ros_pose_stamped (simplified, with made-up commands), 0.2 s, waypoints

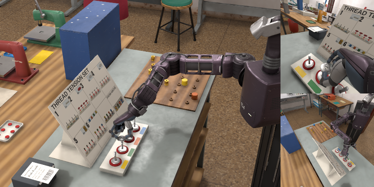R 626 -59 85, 13 38 -92, 95 -32 0, 18, tips 13 18 91, 15 59 93, 6 38 53, -8 36 47, -18 35 43. Base. Camera 834 1130 1127, -19 -80 -57, -97 25 -2
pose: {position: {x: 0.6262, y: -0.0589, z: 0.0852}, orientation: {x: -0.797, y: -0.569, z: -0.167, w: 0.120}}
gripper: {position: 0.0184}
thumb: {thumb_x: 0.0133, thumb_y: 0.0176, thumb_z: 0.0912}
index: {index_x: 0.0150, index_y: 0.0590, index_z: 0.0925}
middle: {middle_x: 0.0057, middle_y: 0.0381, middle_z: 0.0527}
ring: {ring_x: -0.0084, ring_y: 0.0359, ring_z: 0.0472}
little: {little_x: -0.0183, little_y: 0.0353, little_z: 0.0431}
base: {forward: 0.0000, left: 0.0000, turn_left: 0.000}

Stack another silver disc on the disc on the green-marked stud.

pose: {position: {x: 0.6258, y: -0.0586, z: 0.0781}, orientation: {x: -0.795, y: -0.568, z: -0.173, w: 0.124}}
gripper: {position: 0.0037}
thumb: {thumb_x: 0.0135, thumb_y: 0.0245, thumb_z: 0.0890}
index: {index_x: 0.0159, index_y: 0.0504, index_z: 0.0888}
middle: {middle_x: 0.0057, middle_y: 0.0382, middle_z: 0.0526}
ring: {ring_x: -0.0084, ring_y: 0.0361, ring_z: 0.0470}
little: {little_x: -0.0180, little_y: 0.0349, little_z: 0.0436}
base: {forward: 0.0001, left: 0.0002, turn_left: -0.001}
